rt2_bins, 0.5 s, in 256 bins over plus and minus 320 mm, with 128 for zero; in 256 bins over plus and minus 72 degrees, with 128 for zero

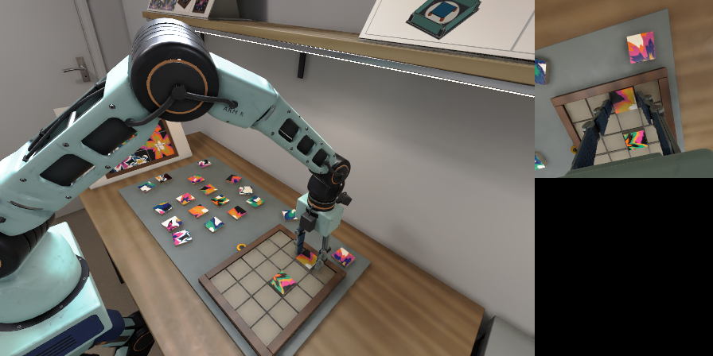R 546 -226 48, 0 0 -100, 1 -100 0, 58. Base. Camera 127 -456 598, 59 58 -56, 73 -69 6

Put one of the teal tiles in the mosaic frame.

0 139 145 138 128 128 113 148 128 128 128
